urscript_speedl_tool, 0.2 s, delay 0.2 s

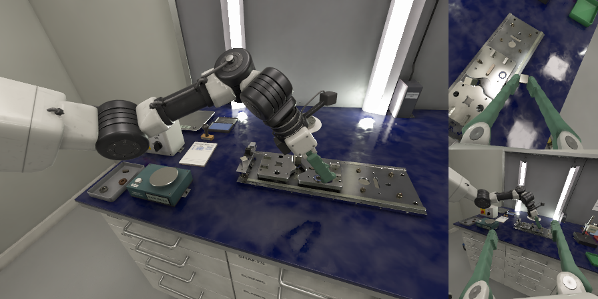R 5 156 -43, 8 7 99, 95 -31 -6, 124. L 200 346 376, 55 83 0, 3 -2 -100, 18. Camera 463, -7 56 83, 99 12 0

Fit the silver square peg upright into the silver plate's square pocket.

speedl(in_tool([0.000, 0.000, 0.000, 0.00, 0.00, 0.00]), a=5) # right
rq_move(0) # right
speedl(in_tool([-0.093, -0.197, -0.063, -0.32, -0.09, 0.38]), a=5) # left
rq_move(254) # left
